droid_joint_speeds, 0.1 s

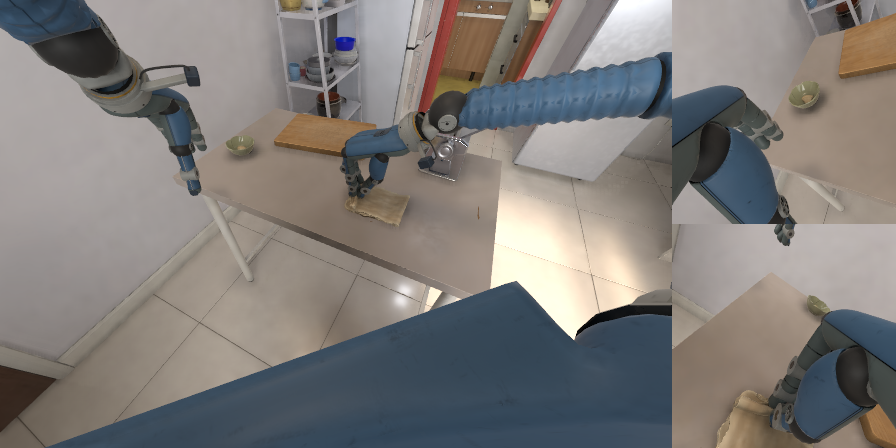R joints 114 66 53 118 -95 -27 9, 619 -268 38, 11 11 -99, 70 70 15, 0, tips 26 58 199, 37 79 199, 7 79 199, -22 81 194. L joints 154 -16 4 110 30 -6 -14, 697 135 167, 0 0 -100, -100 0 0, 154, tips 26 17 196, 37 -167 198, 7 -168 200, -22 -169 194. Torso joints 101. Camera 93 -29 523, 63 -21 -75, -32 -95 0

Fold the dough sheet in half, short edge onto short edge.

[-0.10, -0.05, 0.15, -0.04, -0.02, -0.05, 0.04, 1.00, -0.003, -0.029, 0.020, 0.004, 0.023, 0.011, 0.003, -0.008, 0.010, 0.000, -0.037, 0.000, 0.00, 0.00, 0.00, 0.00, 0.00, 0.01, 0.00, 0.00, 0.000, 0.000, 0.000, 0.000, 0.000, 0.000, 0.000, 0.000, 0.000, 0.000, 0.000, 0.000, 0.002]
